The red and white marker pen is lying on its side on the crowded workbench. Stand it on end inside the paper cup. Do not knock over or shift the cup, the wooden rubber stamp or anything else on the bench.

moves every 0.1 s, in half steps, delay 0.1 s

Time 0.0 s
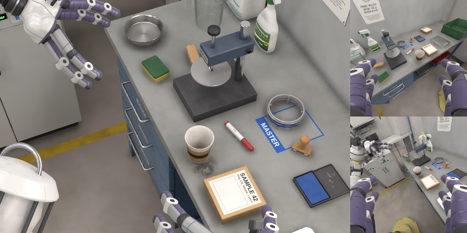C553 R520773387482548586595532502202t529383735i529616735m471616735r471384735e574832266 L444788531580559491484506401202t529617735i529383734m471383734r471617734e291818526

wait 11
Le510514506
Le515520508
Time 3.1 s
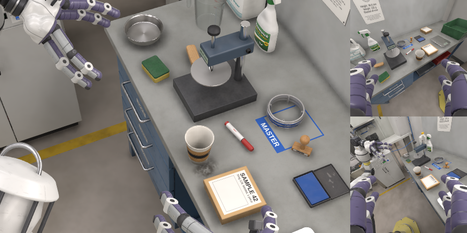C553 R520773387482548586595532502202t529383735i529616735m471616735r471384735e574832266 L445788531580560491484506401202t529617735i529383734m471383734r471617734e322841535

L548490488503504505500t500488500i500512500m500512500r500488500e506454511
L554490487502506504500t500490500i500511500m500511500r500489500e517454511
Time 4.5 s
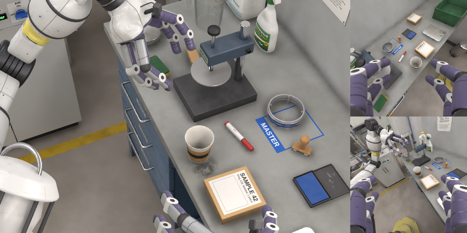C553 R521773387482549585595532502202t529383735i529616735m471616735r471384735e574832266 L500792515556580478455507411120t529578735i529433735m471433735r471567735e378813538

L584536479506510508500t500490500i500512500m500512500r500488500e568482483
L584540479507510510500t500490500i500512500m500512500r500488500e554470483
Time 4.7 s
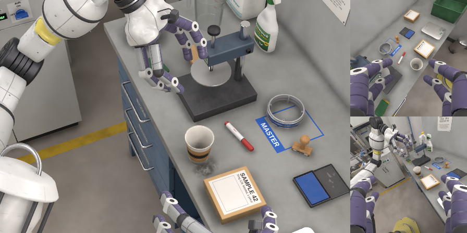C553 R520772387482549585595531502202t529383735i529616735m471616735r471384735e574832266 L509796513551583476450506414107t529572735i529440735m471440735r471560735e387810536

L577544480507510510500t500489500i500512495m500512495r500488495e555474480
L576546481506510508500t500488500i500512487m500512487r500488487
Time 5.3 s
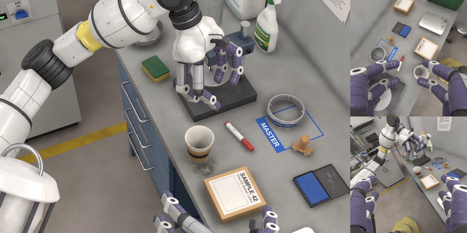C553 R520772387482549585595531502202t529383735i529616735m471616735r471384735e574832266 L533812506535590474437503422061t529550733i529464713m471464713r471536713e410805526

L564568485507508505500t500489482
L561568484505506506500t500489486i500505500m500505500r500495500
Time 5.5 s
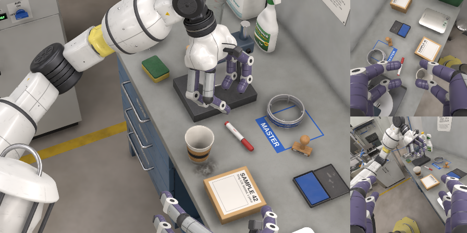C553 R521773387482549585595531502202t529383735i529616735m471616735r471384735e574832266 L541819505531591475434502425046t529541722i529470711m471470711r471530711e417806522

L558568486505506506500t500491492
L554572487506506503500t500493497
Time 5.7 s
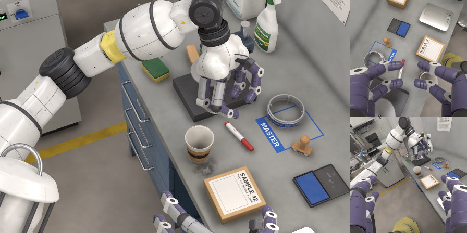C553 R520772387482549585595531502202t529383735i529616735m471616735r471384735e574832266 L547826503527593475431500427036t529534713i529472711m471472711r471528711e423807518

L550578487505504502500t500504501i500502499m500502499r500498499
L544580488504502503500t500498498i500507497m500507497r500493497
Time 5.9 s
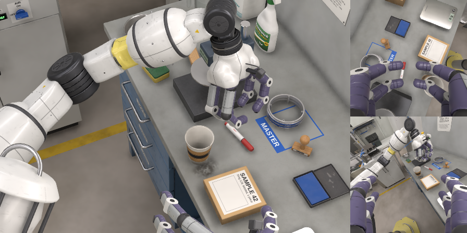C553 R521773387482549585595531502202t529383735i529616735m471616735r471384735e574832266 L553834501524594475429500429032t529530711i529473711m471473711r471527711e428809515

L538578491504502503500t500498499i500501499m500501499r500499499
L534572491504502500500t500493497i500504498m500504498r500496498
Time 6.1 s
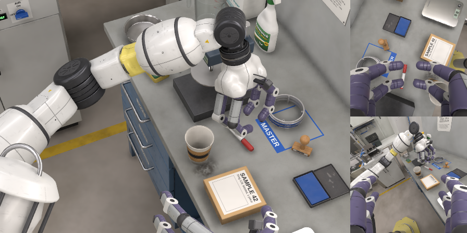C553 R520773387482549585595531502202t529383735i529616735m471616735r471384735e574832266 L557843500522594476428499430030t529532711i529476709m471476709r471523709e432811512

L526564493t500496500i500496501m500496501r500504501
L518552495
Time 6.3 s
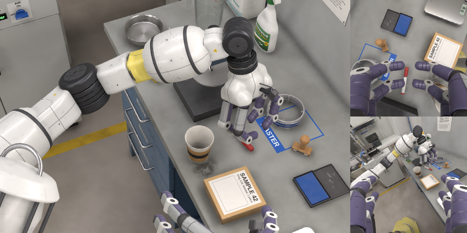C553 R521773387482549585595532502202t529383735i529616735m471616735r471384735e574832266 L561851499521595476427499431026t529528709i529477709m471477709r471523709e434814510

L512540498501500497500t500500501r500504502
L508530498
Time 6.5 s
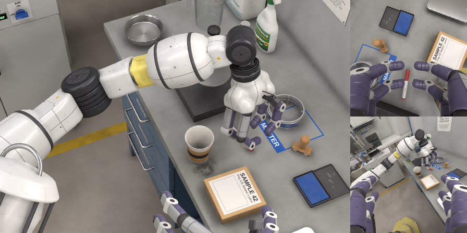C553 R521773387482549585595532502202t529383735i529616735m471616735r471384735e574832266 L563856499521595477428500431027t529526710i529474710m471474710r471526710e434816510

L504520500
Li500500501m500500501
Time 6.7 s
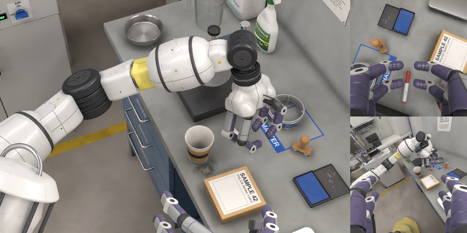C553 R521773387482549586595532502202t529383735i529616735m471616735r471384735e574832266 L563859498522595477427500431028t529527710i529473710m471473710r471527711e434818510

L500502500
hold
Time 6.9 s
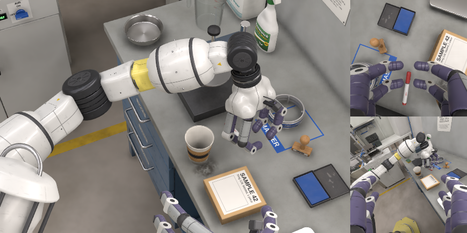C553 R520772387482548586595532502202t529383735i529616735m471616735r471384735e574832266 L564859499522595477427500431028t529527710i529473710m471473710r471527711e434818510

hold
L502502499500504500500
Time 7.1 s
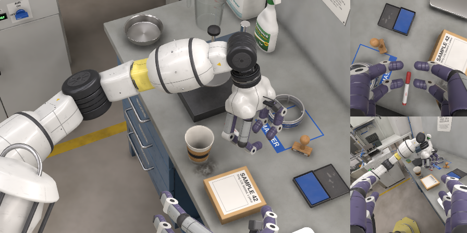C553 R521773387482548586595532502202t529383735i529616735m471616735r471384735e574832266 L564859498522595477427500431028t529527710i529473711m471473711r471527711e434818510

L503504496500508500500
L505508493500512500500
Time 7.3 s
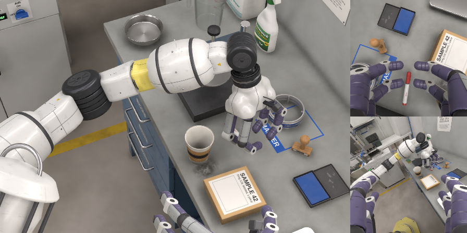C553 R520772387482548586595532502202t529383735i529616735m471616735r471384735e574832266 L564860498522595476426500433028t529527710i529473711m471473711r471527711e434818510

L507516492500514500500
L507526492500514500500
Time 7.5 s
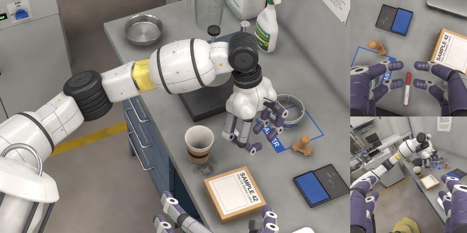C553 R520773387482549586595532502202t529383735i529616735m471616735r471384735e574832266 L564861497520595475423500437028t529527710i529473711m471473711r471527711e436818509

L505536493501510502500
L503542496501506502500
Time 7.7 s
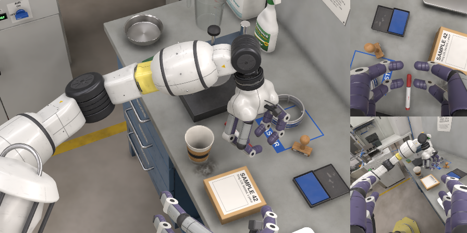C553 R521773387482549586595531502202t529383735i529616735m471616735r471384735e574832266 L565864496519595474419500441028t529527710i529473711m471473711r471527711e437819507

L502542499500502500500
L498532501
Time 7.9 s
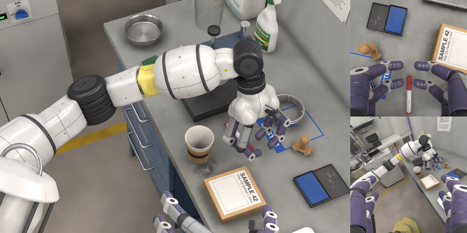C553 R521773387482549586595532502202t529383735i529616735m471616735r471384735e574832266 L565869496518595474418499443028t529527710i529473711m471473711r471527711e437822507

L498522501
L500512500
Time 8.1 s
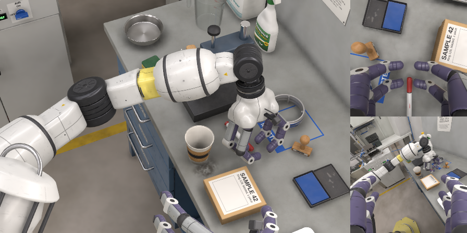C553 R521773387482548586595532502202t529383735i529616735m471616735r471384735e574832266 L565872496518595474418499442028t529527710i529473711m471473711r471527711e436823508

L503510501
L505508504500496500500
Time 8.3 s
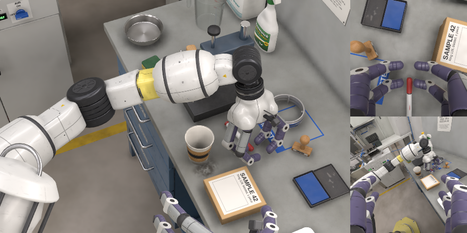C553 R521772387482548586595532502202t529383735i529616735m471616735r471384735e574832266 L565873496518595474418500442028t529527710i529473711m471473711r471527711e437824508

L507506505500494500500
L505508504
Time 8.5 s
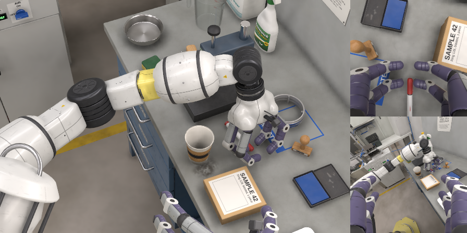C553 R521773387482548586595532502202t529383735i529616735m471616735r471384735e574832266 L566874497518595474420499441028t529527710i529473711m471473711r471527711e437824507

L503512501
L500510500
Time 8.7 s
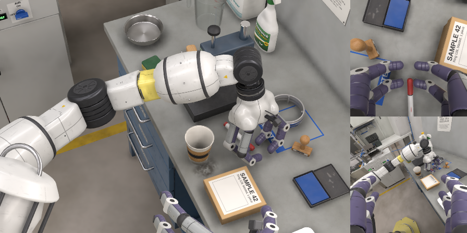C553 R521772387482548586595532502202t529383735i529616735m471616735r471384735e574832266 L566875497519595474420499440028t529527710i529473711m471473711r471527711e437824507

hold
hold
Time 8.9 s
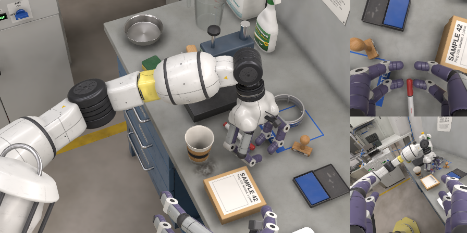C553 R520772387482548586595532502202t529383735i529616735m471616735r471384735e574832266 L566875497519595474420500440028t529527710i529473711m471474710r471527710e437824507

L500500500t500495500i500505500m500505500r500495500
hold
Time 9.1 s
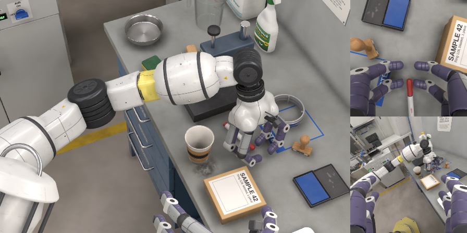C553 R520773387482548586595532502202t529383735i529616735m471616735r471384735e574832266 L566875497519595475420500440028t529527710i529473711m471474710r471527710e437824507

Lt500495500i500505500m500505500r500495500
L500502500t500497500i500505500m500505500r500495500
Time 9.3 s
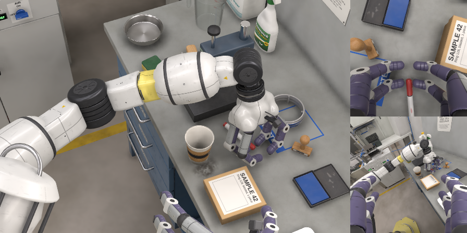C553 R521773387482548586595532502202t529383735i529616735m471616735r471384735e574832266 L566875497519595475420500440020t529523710i529477711m471478710r471523710e437824507

Lt500497500i500505500m500505500r500495500
Lt500497500i500505500m500499500r500501500
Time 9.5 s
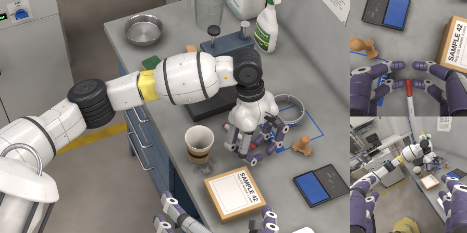C553 R520772387482548586595532502202t529383735i529616735m471616735r471384735e574832266 L566875497519595475420500440016t529521710i529480711m471479710r471521711e437824507

L500504500t500496500i500505500m500499500r500501500
Lt500496500i500505500
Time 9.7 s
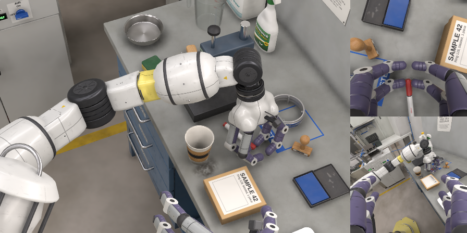C553 R520772387482548586595532502202t529383735i529616735m471616735r471384735e574832266 L566875497519595475420500440011t529519710i529483711m471479711r471521711e437825507

Lt500496500i500505500
Lt500496500i500505500
